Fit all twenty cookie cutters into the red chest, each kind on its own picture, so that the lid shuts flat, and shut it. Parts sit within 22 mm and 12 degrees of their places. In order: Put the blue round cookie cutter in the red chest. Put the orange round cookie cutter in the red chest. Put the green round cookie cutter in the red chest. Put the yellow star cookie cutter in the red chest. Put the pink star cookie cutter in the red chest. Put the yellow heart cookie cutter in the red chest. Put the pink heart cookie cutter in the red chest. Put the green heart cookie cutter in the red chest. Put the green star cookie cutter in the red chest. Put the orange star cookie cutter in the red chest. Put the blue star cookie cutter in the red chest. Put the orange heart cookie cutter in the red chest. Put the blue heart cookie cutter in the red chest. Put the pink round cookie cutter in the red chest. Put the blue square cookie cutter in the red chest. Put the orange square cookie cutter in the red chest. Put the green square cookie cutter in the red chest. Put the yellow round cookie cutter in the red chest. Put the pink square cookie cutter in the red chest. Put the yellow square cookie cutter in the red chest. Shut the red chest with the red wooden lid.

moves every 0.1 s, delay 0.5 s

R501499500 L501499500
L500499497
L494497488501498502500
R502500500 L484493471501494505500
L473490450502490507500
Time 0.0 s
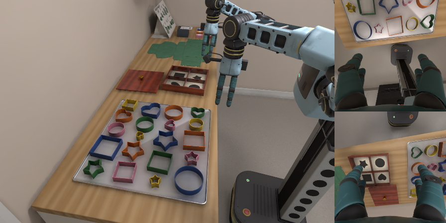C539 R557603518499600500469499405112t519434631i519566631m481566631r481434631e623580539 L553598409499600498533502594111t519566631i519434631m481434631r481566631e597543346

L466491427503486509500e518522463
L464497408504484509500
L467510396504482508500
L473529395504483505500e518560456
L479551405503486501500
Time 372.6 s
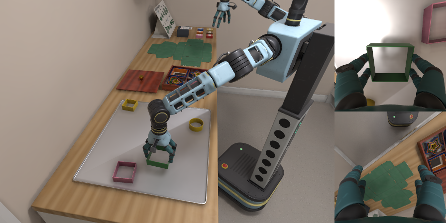C539 R597603628499600500429500430112t519434631i519566631m481566631r481434631e666580617 L495662393501600499404502527083t519550632i519450631m481450632r481550632e562578417

L510498553t500497500i500505500m500504500r500497500
L510498555t500498500i500504500m500503500r500498500
L511498556t500496500i500506500m500505500r500496500
L511499557i500505501m500504501
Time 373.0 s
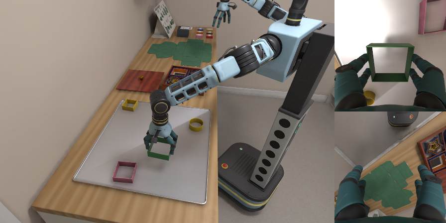C539 R597603627499600500429500430112t519434631i519566631m481566631r481434631e666580617 L496657400501600498404502527083t519550631i519450631m481450631r481550631e565572416

L511499556t500497501i500504501m500503501r500497501
L510499556t500498501i500503501m500502501r500498501
L510500556t500499500i500503500m500501500r500499500
L510501556t500496500i500507501m500505500r500495500e489509505
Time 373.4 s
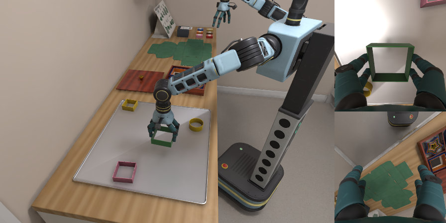C539 R597603628499600500429500430112t519434631i519566631m481566631r481434631e666580617 L499656417501600498404501527084t519550631i519449631m481449631r481550631e567567416

L510501556t500492501i500512501m500511501r500489501
L511499557501501500500t500492501i500513501m500512501r500489501
L511498557t500494501i500510501m500509501r500492501
L512498556i500509501m500507501r500493501
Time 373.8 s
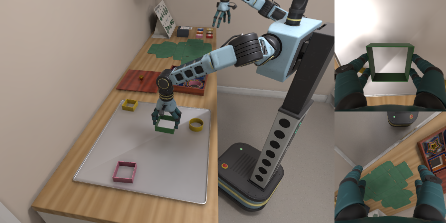C539 R597603628499600500429500430112t519434631i519566631m481566631r481434631e666580617 L502656437501600498404502527085t519550631i519449631m481449632r481551632e566565418

L512499556t500495500i500508500r500494500
L512500556
L511500556r500493500
L511500556i500508501r500494501
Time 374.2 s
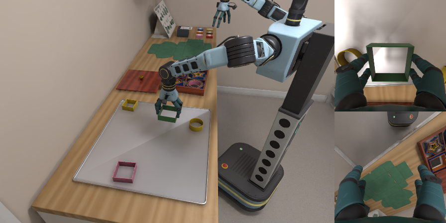C539 R597603628499600500429500430112t519434631i519566631m481566631r481434631e666580617 L505657456501600498404502527083t519549631i519450631m481450632r481550632e563568420

L511500556t500497500i500506501m500505500r500496500
L510500556t500498500i500504501m500503500r500498500
L509499556i500503500m500501500r500499500e481558537
L509499556t500499500i500502500
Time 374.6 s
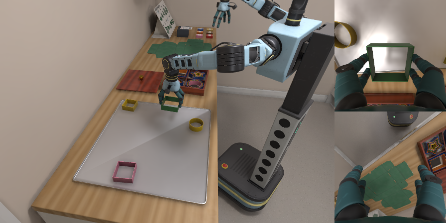C539 R597603628499600500429500430112t519434631i519566631m481566631r481434631e666580617 L508656476501600498404502528083t519550631i519450631m481450632r481550631e556575423

L510499556m500501500r500499500
L511499556i500501500m500501500r500500501
L512498556m500499500
L511499557t500499500
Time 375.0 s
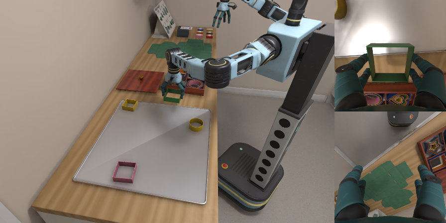C539 R597603628499600500429500430112t519434631i519566631m481566631r481434631e666580617 L511657495502600499404502528084t519550631i519450631m481450631r481550631e549594429

L511499557t500498501i500503501m500501500r500498500
L511500557t500497501i500505501m500504501r500496500
L512499556t500496501i500506501m500506501r500495500
L511500556501501501500t500494500i500509501m500508501r500493500
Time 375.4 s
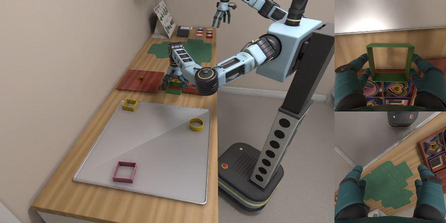C539 R597603628499600500429500430112t519434631i519566631m481566631r481434631e666580617 L514657515502600499404502528085t519551631i519449631m481449631r481551631e543610445

L511500555i500511501m500509501r500491501
L510500555i500510501r500492501
L509499555t500496501i500508501m500507501r500494501
L509498553t500497500i500505500m500504500r500496500
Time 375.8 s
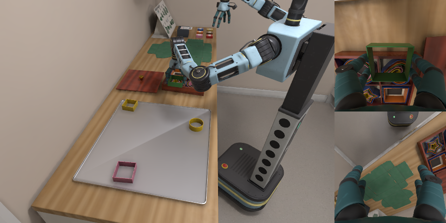C539 R597603628499600500429500430112t519434631i519566631m481566631r481434631e666580617 L517657534502600498404502528085t519550631i519449631m481449631r481550632e541617464

L509498550t500498500i500504500m500502500r500498500
L508499543t500497500i500505500m500503500r500496500
L507499536r500497500
L504501525t500498500i500503500m500502500r500498500
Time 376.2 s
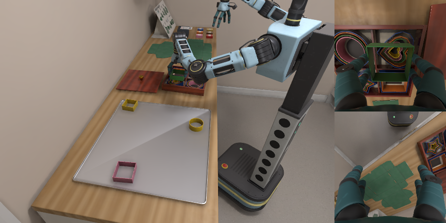C539 R597603628499600500429500430112t519434631i519566631m481566631r481434631e666580617 L521657554502600498404502529083t519549631i519450631m481450632r481550632e542617482

L503502516m500501500r500499500
L501503507t500499500i500502500m500501500
L501503502i500501501m500499500r500500501
L501503500
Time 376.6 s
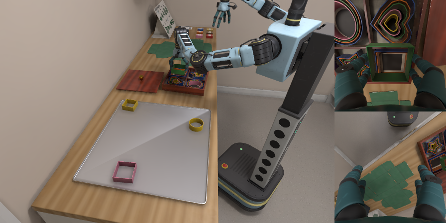C539 R597603628499600500429499430112t519434631i519566631m481566631r481434631e666580617 L524656572502600498404502529084t519550631i519449631m481449632r481550631e547613500

L501505499t500500501
L501505499t500499501i500503501m500502501r500499500
L500506499t500496501i500507501m500506501r500495500
L500504499t500492501i500511501m500511501r500489501
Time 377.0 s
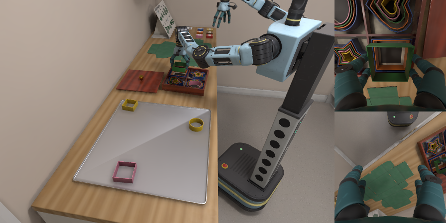C539 R597603628499600500429499430112t519434631i519566631m481566631r481434631e666580617 L525657579501600498404502529085t519550631i519449631m481449631r481551631e550610508

L500503499t500488500i500517500m500516500r500483500
Li500517500m500516500
Lt500490500i500516500m500514500r500486500
Lt500493501i500512501m500511501r500490501
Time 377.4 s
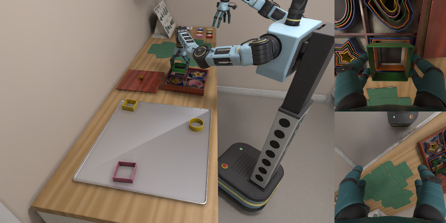C539 R597603628499600500429499430112t519434631i519566631m481566631r481434631e666580617 L525659580501600499404501529086t519551631i519449632m481448631r481551632e550611508

Lt500495501i500509501m500508501r500493501
Lt500497500i500506500m500505500r500496500
Lt500497500i500505500m500504500r500496500
Lt500496500i500507500m500506500r500494500
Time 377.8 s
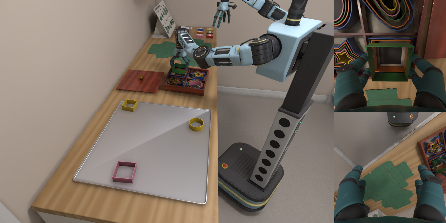C539 R597603628499600500429499430112t519434631i519566631m481566631r481434631e666580617 L525660580501600499404501529082t519549631i519450632m481450632r481549632e551611508

L501499498
L501499497t500497501i500505501m500504501r500496501
Lt500498501i500503501m500502501r500498501
Lt500499500i500502500m500501500r500499500
Lt500497500i500505500m500504500r500496500
Lt500493500i500511501m500510501r500490501
Lt500492501i500512501m500512501r500488501
Lt500494501i500510501m500509501r500491501
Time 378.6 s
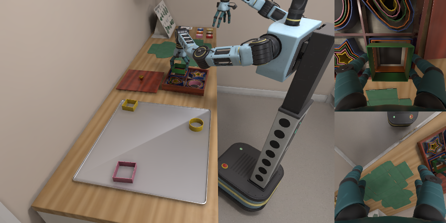C539 R597603628499600500429499430112t519434631i519566631m481566631r481434631e666580617 L525660580501600499404501529084t519550631i519449631m481449631r481550632e551611508

Lt500497501i500505501m500504501r500496501
Lt500498500i500504500r500497500
Lt500497500i500506501m500505501r500495500
Lt500493500i500510501m500510501r500490501
Lr500490501
Lt500494501i500509501m500508501r500492501
L500500499t500496500i500507500m500507500r500494500
L500501500t500497500i500506500m500505500r500496500
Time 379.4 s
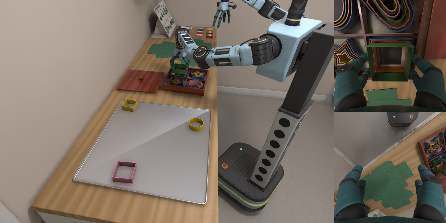C539 R597603628499600500429499430112t519434631i519566631m481566631r481434631e666580617 L525660579501600499404501529084t519550631i519449631m481449632r481550632e550612507

hold
L501503500t500498501i500504501m500503501r500497501
L502505500i500503500m500502500r500498500
L502508499t500499500i500502500m500501500r500499500
L502510499t500496500i500505501m500505501r500495501
L501510498t500494500i500510501m500509501r500491501
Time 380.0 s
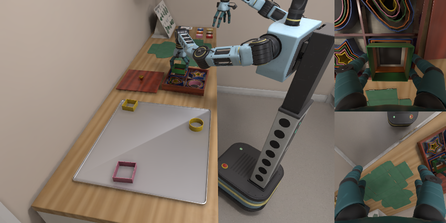C539 R597603628499600500429499430112t519434631i519566631m481566631r481434631e666580617 L524660580501600499404501529084t519550631i519450631m481450631r481550631e551612508

L501508499i500509501m500508501
L501505498t500496501i500507501m500506501r500494501
Lt500497500i500505500m500504500r500496500
Lt500498500i500504500m500503500r500497500
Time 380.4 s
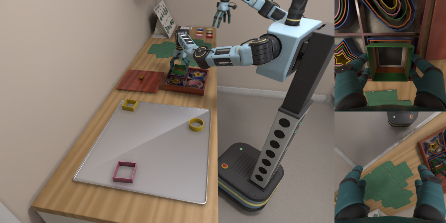C539 R597603628499600500429499430112t519434631i519566631m481566631r481434631e666580617 L525663580501600499404501529085t519550631i519449631m481449631r481551631e551612508

Lt500497500i500505500m500504500r500496500
hold
Lt500498501i500503501m500502501r500498501
Lt500499500i500502500m500501500r500499500
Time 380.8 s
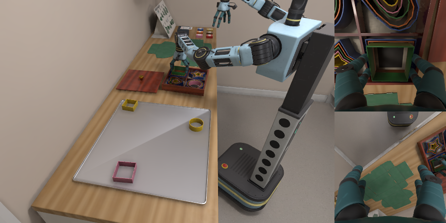C539 R597603628499600500429499430112t519434631i519566631m481566631r481434631e666580617 L525665580501600499404501529084t519550631i519449631m481449632r481550632e552613508

Lr500499500
Lt500497500i500506501m500505501r500495500
Lt500496501m500506501r500494501
Lt500497501i500505501m500504501r500496501
Lt500498500i500503500m500502500r500498500
Lt500499500i500501500m500501500r500499500
Lt500501500i500499500m500499500r500501500
Lt500503500i500497500m500497500r500503500
Lt500505500i500495500m500495500r500505500
Li500496500m500496500r500504500
Lm500498500
hold
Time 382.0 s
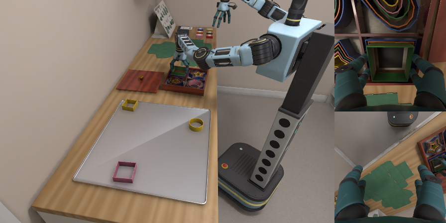C539 R597603628499600500429499430112t519434631i519566631m481566631r481434631e666580617 L525666580501600499404501529085t519550631i519449631m481449631r481551631e552613508

hold
hold
L501498499
L501495499
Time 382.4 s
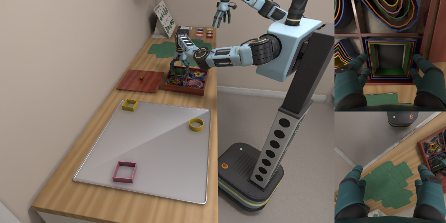C539 R597603628499600500429499430112t519434631i519566631m481566631r481434631e666580617 L525666580501600499404501529093t519555631i519445631m481445631r481555632e552613508

L501489499
L500485499t500497500i500503500m500503500r500498500
L501484497t500496501i500506501m500505501r500496501
L501486493t500496500i500505500m500503500r500497500
L502491485t500497500m500503500r500497500
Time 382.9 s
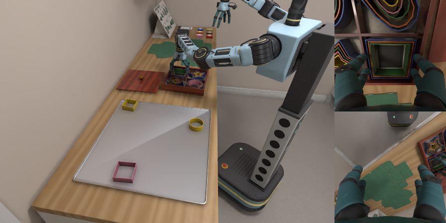C539 R597603628499600500429499430112t519434631i519566631m481566631r481434631e666580617 L525665580501600499404501529095t519555631i519444631m481444631r481555632e552613508

L502495476t500497499i500504499m500502499r500498499
L503497465t500496500i500504500m500503499r500498499
L504498456t500497500m500503499r500497499e488516460
L506499448t500499500i500502500m500501500r500499500
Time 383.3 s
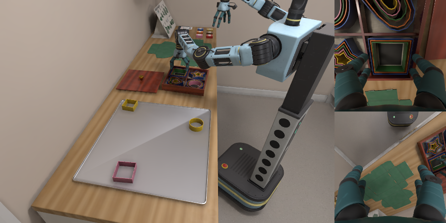C539 R597603628499600500429499430112t519434631i519566631m481566631r481434631e666580617 L525661580501600499404501529089t519552632i519447631m481447632r481553632e551612508

L507500443t500495500i500508500m500507501r500493501
L508501440t500499500i500501500m500501500r500498500
L508500440t500501500i500499500e490498442
L508500440t500502500
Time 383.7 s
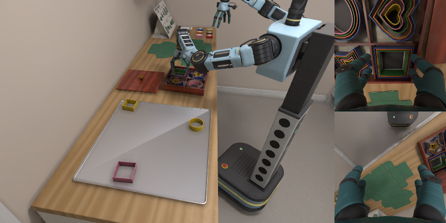C539 R597603628499600500429499430112t519434631i519566631m481566631r481434631e666580617 L525659571501600500404501529080t519548631i519452631m481451631r481550631e547614500

L508500440i500498500
L508500439
L507499439
L507500440
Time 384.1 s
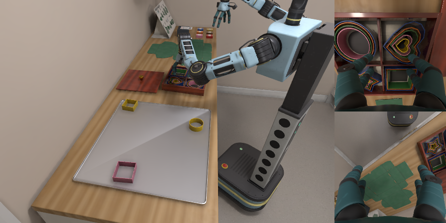C539 R597603628499600500429499430112t519434631i519566631m481566631r481434631e666580617 L527659552500600500404500529073t519545631i519456631m481454631r481546631e543620481

L508501441
L508501440
L507500440
L508500440
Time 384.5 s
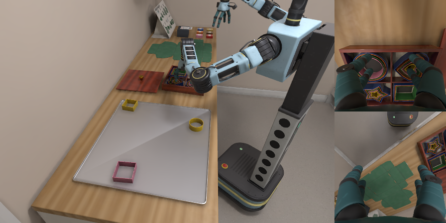C539 R597603628499600500429499430112t519434631i519566631m481566631r481434631e666580617 L530659532500600500404500529077t519547631i519454631m481453631r481547631e542617459

L508500441499500499500
L508500441
L507498440e535431478
L506498438
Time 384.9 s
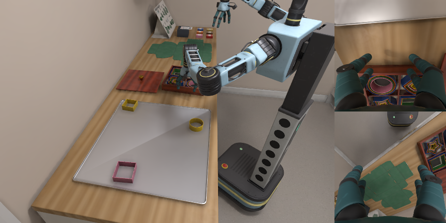C539 R597603628499600500429499430112t519434631i519566631m481566631r481434631e666580617 L532660512500600500404500529077t519547631i519454631m481453631r481547631e545606438

L506498438
L506499439
L506499441
L506500445
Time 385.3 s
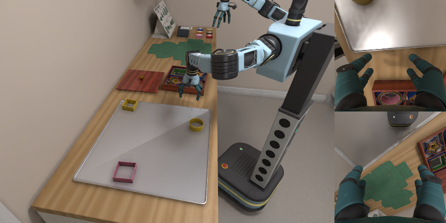C539 R597603628499600500429499430112t519434631i519566631m481566631r481434631e666580617 L534660491501600499404501529077t519547631i519454631m481453631r481547631e554581424

L506501450
L506506459
L506510468
L505513479
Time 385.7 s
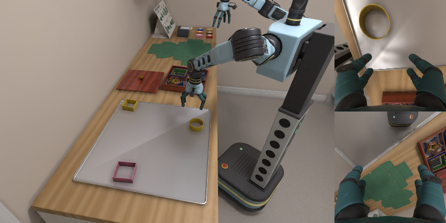C539 R597603628499600500429499430112t519434631i519566631m481566631r481434631e666580617 L536660470501600499404501529077t519547631i519454631m481453631r481547631e568561419

L503514487
L502511494
L501506497
L501502499
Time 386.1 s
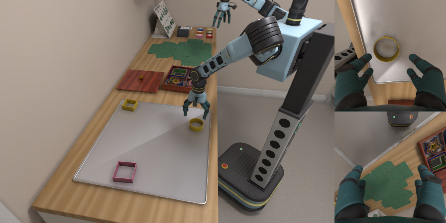C539 R597603628499600500429499430112t519434631i519566631m481566631r481434631e666580617 L538661454501600500404501529077t519547631i519454631m481453631r481547631e578553417

hold
hold
hold
hold
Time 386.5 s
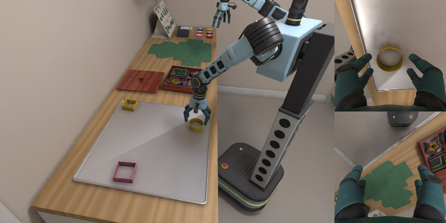C539 R597603628499600500429499430112t519434631i519566631m481566631r481434631e666580617 L538666450501600499404502529077t519547631i519454631m481453631r481547631e578554417

L502500501
hold
hold
L501499501
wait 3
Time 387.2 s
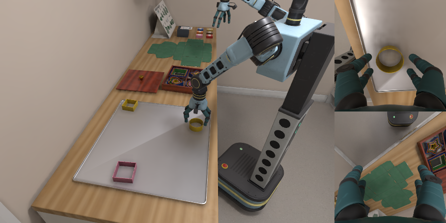C539 R597603628499600500429499430112t519434631i519566631m481566631r481434631e666580617 L538666450501600499404502529077t519547631i519454631m481453631r481547631e577554417

hold
hold
hold
hold
hold
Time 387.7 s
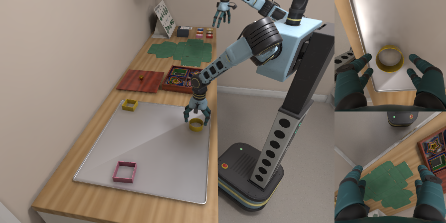C539 R597603628499600500429499430112t519434631i519566631m481566631r481434631e666580617 L538666450501600499404502529077t519547631i519454631m481453631r481547631e577554417

L502501500
L503503501
L503506501
L503509501
L502511500
L501511500
L501509500
L501506500
L501503500
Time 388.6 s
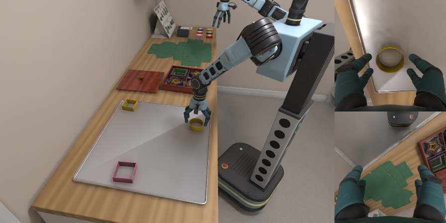C539 R597603628499600500429499430112t519434631i519566631m481566631r481434631e666580617 L539668450501600499404502529077t519547631i519454631m481453631r481547631e576554417

L501501500
hold
Lt500494500i500505500m500505500r500495500
Lt500490500
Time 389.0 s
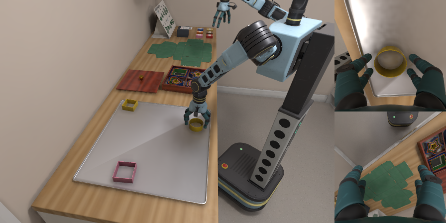C539 R597603628499600500429499430112t519434631i519566631m481566631r481434631e666580617 L539672450501600499404502529077t519547631i519454631m481453631r481547631e573556418

Lt500495500i500505500m500505500r500495500
Lt500496500i500505500m500505500r500495500
Lt500498500i500505500m500505500r500495500
Li500502500m500502500r500498500
Lt500494500i500508500m500508500r500492500
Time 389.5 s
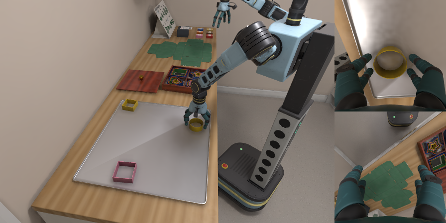C539 R597603628499600500429499430112t519434631i519566631m481566631r481434631e666580617 L539672450501600499404502529075t519546631i519454631m481453631r481546631e573557418

Lt500490499i500514499m500514499r500486499
Lt500489498i500517498m500517498r500484498
Lt500492499i500512499m500512499r500490499
Lt500495499i500508499m500508499r500495499
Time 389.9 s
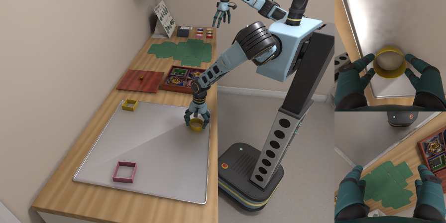C539 R597603628499600500429499430112t519434631i519566631m481566631r481434631e666580617 L539672450501600499404502529062t519538631i519460631m481460631r481540631e573557418

Lt500497500i500505500m500505500r500497500
Lt500498500i500503500m500503500r500499500
Lt500498500i500502500m500502500r500499500
Lt500498500i500501500m500501500r500501500
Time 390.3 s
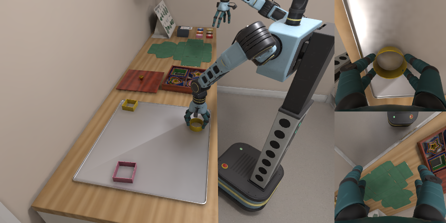C539 R597603628499600500429499430112t519434631i519566631m481566631r481434631e666580617 L539672450501600499404502529057t519536631i519463631m481462631r481536631e573557418

L501498500m500502500r500499500
L501496500t500497500i500503500m500503500r500498500
L501492500t500496500i500505500m500505500r500496500e506499498
L501489500
L502488500
L502490500t500497500m500504500r500498500
L502492499i500503500m500503500
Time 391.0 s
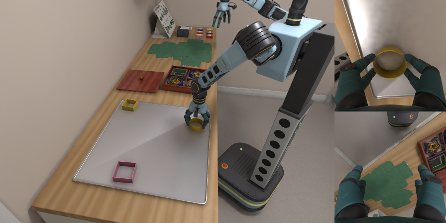C539 R597603628499600500429499430112t519434631i519566631m481566631r481434631e666580617 L539672450501600499404502529059t519537631i519462631m481461631r481538631e573557418

Lt500498500r500499500
hold
L501499500r500498500
Lt499497500i500504500m500504500r500497500
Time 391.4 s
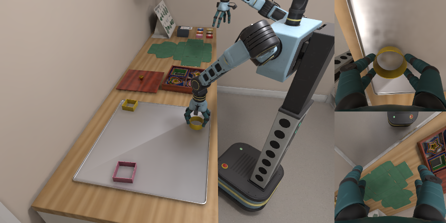C539 R597603628499600500429499430112t519434631i519566631m481566631r481434631e666580617 L539669450501600499404501529059t519537631i519462632m481462631r481537631e575556417

Li500505499
hold
L501497500i500504499
L501494500
L501487500
L501481500
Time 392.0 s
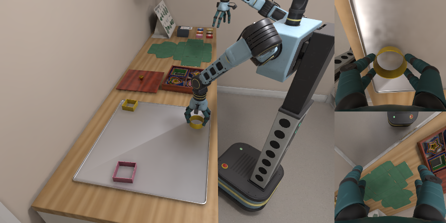C539 R597603628499600500429499430112t519434631i519566631m481566631r481434631e666580617 L539667450501600499404502529059t519537631i519462632m481461631r481537631e577555417

L502477502
L503476506i500503500r500498500
L503482514
L504489523
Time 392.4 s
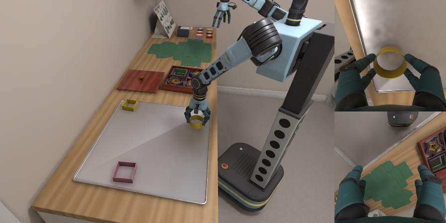C539 R597603628499600500429500430112t519434631i519566631m481566631r481434631e666580617 L539667450501600499404502529059t518537631i519462631m481462631r481537631e577554417

L505495534
L506498543
L508500549
L508501553
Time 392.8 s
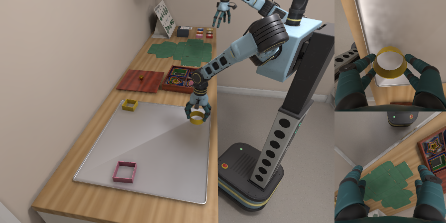C539 R597603628499600500429500430112t519434631i519566631m481566631r481434631e666580617 L539660451501600499404501529059t518537631i519462631m481462631r481537631e582551417

L508500554e462532505
L507499555
L506499557
L506500558
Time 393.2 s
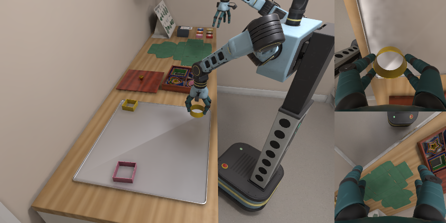C539 R597603628499600500429500430112t519434631i519566631m481566631r481434631e666580617 L540657461501600498404502529059t518537631i519462631m481462631r481538631e578552418

L506499558
L506499557
L506499556
L506500555
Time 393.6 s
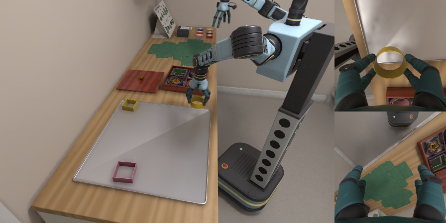C539 R597603628499600500429499430112t519434631i519566631m481566631r481434631e666580617 L542657480501600498404502529059t518537631i519462631m481462631r481538631e566561420

L507500556
L508500556
L508500556e490540563
L508500553e490520558
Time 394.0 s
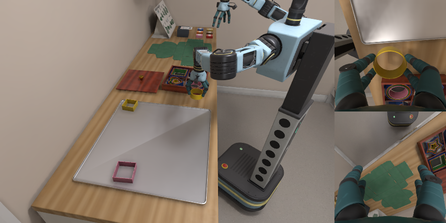C539 R597603628499600500429500430112t519434631i519566631m481566631r481434631e666580617 L544657500502600498404502529059t518537631i519462631m481462631r481537631e551586426

L506500546e490506549
L505501537m500503499e492498538
L502502526
L501502516
